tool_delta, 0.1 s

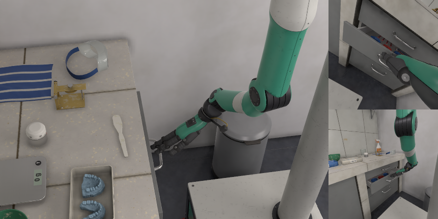R 102 1426 1225, 0 100 0, -99 0 -16, 36, tips 73 128 92, 38 177 120, 5 190 126. Camera 1927, 1 70 71, 100 -1 0

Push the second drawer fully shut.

R500523498499500499501i500500500m503504495
